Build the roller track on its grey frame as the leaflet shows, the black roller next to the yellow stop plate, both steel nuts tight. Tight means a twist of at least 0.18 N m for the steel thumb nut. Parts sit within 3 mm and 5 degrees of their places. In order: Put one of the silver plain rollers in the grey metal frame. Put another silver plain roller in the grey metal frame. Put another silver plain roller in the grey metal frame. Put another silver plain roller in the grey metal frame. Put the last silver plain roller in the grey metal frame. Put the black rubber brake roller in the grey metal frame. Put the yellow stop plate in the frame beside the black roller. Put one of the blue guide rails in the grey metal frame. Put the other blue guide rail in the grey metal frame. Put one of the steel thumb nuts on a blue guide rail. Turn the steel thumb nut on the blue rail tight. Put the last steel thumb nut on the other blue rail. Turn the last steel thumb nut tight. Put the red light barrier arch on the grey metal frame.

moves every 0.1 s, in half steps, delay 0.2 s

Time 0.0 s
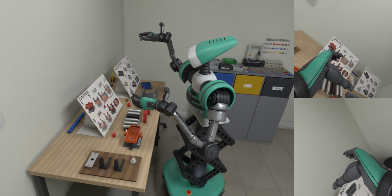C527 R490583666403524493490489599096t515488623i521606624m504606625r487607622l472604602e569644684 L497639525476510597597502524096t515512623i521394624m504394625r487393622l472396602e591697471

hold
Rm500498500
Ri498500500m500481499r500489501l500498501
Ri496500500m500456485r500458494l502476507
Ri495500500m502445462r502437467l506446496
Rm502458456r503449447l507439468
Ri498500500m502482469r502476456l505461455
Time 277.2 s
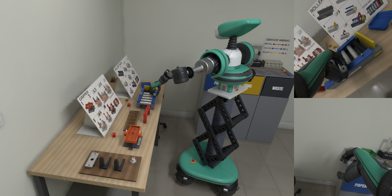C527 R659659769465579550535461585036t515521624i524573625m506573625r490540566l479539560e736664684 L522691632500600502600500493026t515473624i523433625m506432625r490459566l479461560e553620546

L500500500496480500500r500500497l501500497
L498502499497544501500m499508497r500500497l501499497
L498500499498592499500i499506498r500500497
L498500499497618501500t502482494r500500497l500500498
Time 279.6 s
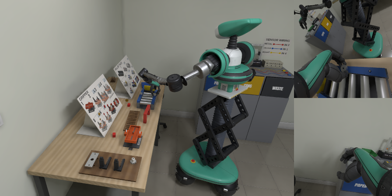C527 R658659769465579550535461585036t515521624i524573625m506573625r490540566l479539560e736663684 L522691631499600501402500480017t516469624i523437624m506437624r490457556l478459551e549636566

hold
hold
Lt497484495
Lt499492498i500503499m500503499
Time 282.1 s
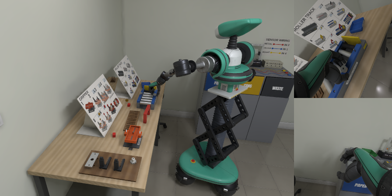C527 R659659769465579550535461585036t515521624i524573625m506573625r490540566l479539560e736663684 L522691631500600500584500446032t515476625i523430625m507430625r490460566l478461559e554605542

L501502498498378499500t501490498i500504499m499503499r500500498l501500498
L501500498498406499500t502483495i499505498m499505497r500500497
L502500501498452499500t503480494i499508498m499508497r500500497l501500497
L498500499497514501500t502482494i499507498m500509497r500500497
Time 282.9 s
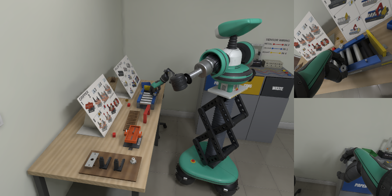C527 R659659769465579550535461585036t515521624i524573625m506573625r490540566l479539560e736663684 L523691632499600500599501484017t515469624i523438624m506437624r490460561l479460555e553620545

L499500502501604498500t501482494r500499497l500499498
L499500502501592498500
L499498502503576499500
L498498503503556499500r500499499l500499499
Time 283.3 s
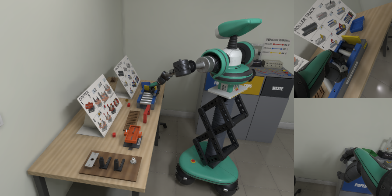C527 R659659769465579550535461585036t515521624i524573625m506573625r490540566l479539560e736663684 L523691631500600499564499423017t515469624i523438624m506437624r490459558l479460552e555599542

L500498504503544499500
L498498503500542500500
L496498502499540502500t500481494i500505499r499499499l500499499
L496498502502542501500
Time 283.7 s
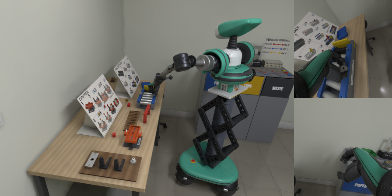C527 R659659769465579550535461585036t515521624i524573625m506573625r490540566l479539560e736663684 L523691631500600499534499406017t515469624i523438624m506437624r490458557l478459552e553592545

L496498502502552501500
L498498503501566498500
L498498503501574498500
L498498503501588498500
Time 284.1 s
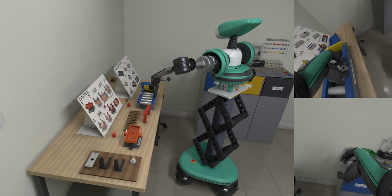C527 R659659769465579550535461585036t515521624i524573625m506573625r490540566l479539560e736663684 L522691631499600499499499400017t516469624i524438625m506437624r490458556l478458551e554603542

L498498503500604500500e492636542
L499500502500616500500
L501500503500620500500
L502500504498622499500
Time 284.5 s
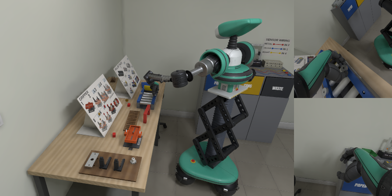C527 R659659769465579550535461585036t515521624i524573625m506573625r490540566l479539560e736663684 L522691631499600500437500422017t516469624i524437625m506436625r490458556l478458551e552626549

L502500504498622499500t498482494r500499500
L502500504498590499500
L504500505498546499500
hold
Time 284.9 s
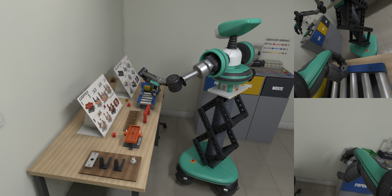C527 R658659769465579550535461585036t515521624i524573625m506573625r490540566l479539560e736663684 L522691631500600501401500488017t515469624i524437625m506436625r490457556l478458551e549637568

hold
L503500502
Lt499488496i499504499m500505498
L505500503501498498500t500497500i500501500m500501500
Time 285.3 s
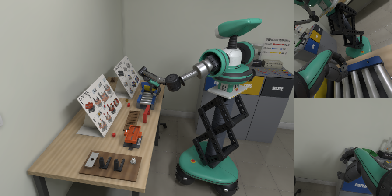C527 R658659769465579550535461585036t515521624i524573625m506573625r490540566l479539560e736663684 L522691631499600500400499493017t515469624i524437625m506436625r490457556l478458551e548637570

L503500502501482498500t500501500i500499500m500499500
L503500502500444500500t500501500i500498500m500498500e506486455
L502500501500408500500t500501499i500497500m500497500
L500500500500386500500t500501499i500497500m500497500
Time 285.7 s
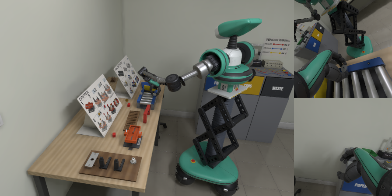C527 R659659769465579550535461585036t515521624i524573625m506573625r490540566l479539560e736663684 L522691632500600500403500478021t515472625i524436625m506435625r490457556l478458551e549637566

L500498500503380499500t500505500i500494500m500495500r500501502l500501501
L500496500503380499500t500506500r500500504l501503503
L502496501503384499500r500501504l500501504
L501498503503400499500t500502500r500503504l500501503
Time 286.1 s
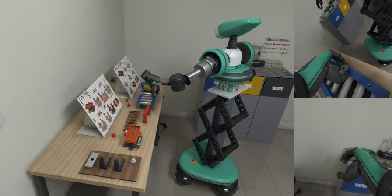C527 R659659769465579550535461585036t515521624i524573625m506573625r490540566l479539560e736663684 L522691631500600499448499415031t515476624i524430625m506430625r490458558l478459552e553624547

L501500503502414501500r500502504l501501505
L499500502502424501500r500502504e500404507
L502500501502440501500r500500502l501500504
L501498503503458499500r500500502l500500502
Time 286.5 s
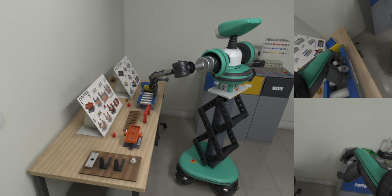C527 R659659769465579550535461585036t515521624i524573625m506573625r490540566l479539560e736663684 L522691631500600499508499400034t515478624i524429625m506429625r490460563l479461558e554599543

L502500501501468498500r500500502
L502498501500468500500r500500502e497464521
L503498499500468500500
L500498500502468501500
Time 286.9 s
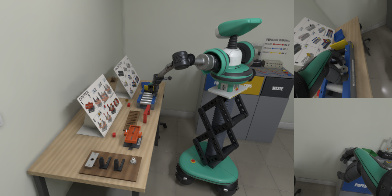C527 R659659769465579550535461585036t515521624i524573625m506573625r490540566l479539560e736663684 L522691631500600499534499406034t515478624i524429625m506429625r490460566l479461559e553589548

L498498499502468501500
L499502497500454500500
L500502500498432499500
L499500502500414500500t500498500i500501500m500501500
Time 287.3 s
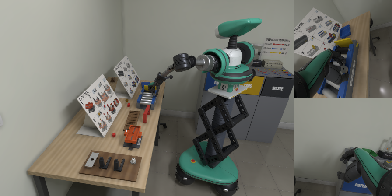C527 R659659769465579550535461585036t515521624i524573625m506573625r490540566l479539560e736663684 L523691631500600500556500417034t515478624i524429625m506429625r490460566l479461560e555596543

L499498502502398501500t500492500i500507500m500507500
L498498499502386501500t500494500i500505500m500505500
L498500499500380500500t501495499i499502500m500502500r500499499l500500499
L500502496498382499500t501489497i499504499m500504499r500500497l501499498
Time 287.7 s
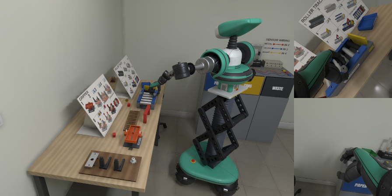C527 R659659769465579550535461585036t515521624i524573625m506573625r490540566l479539560e736663684 L522691632500600501595500469024t515473624i524434625m506434625r490460566l479461560e554613543

L503502499497420498500t502481494i499508498m500507497l501500497
L503502499496468500500t502482495i499508498m500508497r500500497l501499497
L498500499497534501500t502484495m499508497r500500497
L498500499497584501500t503484495i499506498m499509497r500500497l500500498
